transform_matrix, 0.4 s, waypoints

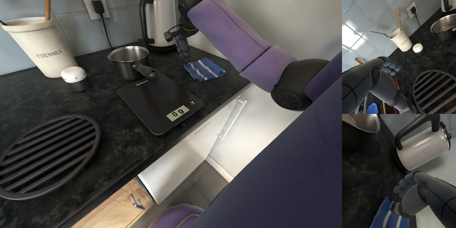R 545 -411 47, -9 -29 -95, 92 -39 4, 23, tips 17 21 105, 26 60 107, 7 60 107. L 456 104 183, 0 0 -100, -100 0 0, 83, tips 17 11 104, 26 -92 107, 7 -92 107. Head -40 48. Camera 205 -51 248, 51 -43 -74, -64 -77 0
right matrix: 0.386 0.918 -0.090 0.545 0.871 -0.394 -0.294 -0.411 -0.305 0.035 -0.952 0.047; gripper: 0.023; thumb: 0.017 0.021 0.105; index: 0.026 0.060 0.107; middle: 0.007 0.060 0.107
left matrix: -0.001 -1.000 -0.002 0.456 -1.000 0.001 0.001 0.104 -0.001 0.002 -1.000 0.183; gripper: 0.083; thumb: 0.017 0.011 0.104; index: 0.026 -0.092 0.107; middle: 0.007 -0.092 0.107
head: -0.697 0.836

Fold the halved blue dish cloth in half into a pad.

right matrix: 0.387 0.918 -0.091 0.541 0.871 -0.396 -0.291 -0.410 -0.303 0.033 -0.952 0.065; index: 0.026 0.059 0.107; middle: 0.007 0.059 0.107
left matrix: 0.000 -1.000 -0.002 0.456 -1.000 0.000 0.002 0.104 -0.002 0.002 -1.000 0.183
